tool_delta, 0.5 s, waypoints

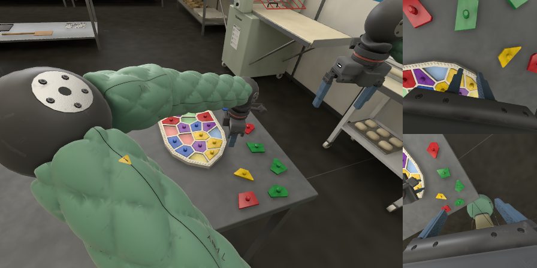R 401 308 471, 0 100 0, 100 0 3, 110. L 151 539 536, 0 100 1, -3 1 -100, 32. Base. Camera 615, 5 69 72, 100 -8 0

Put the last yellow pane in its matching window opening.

R500500500 L547592526499500477500 B500500500
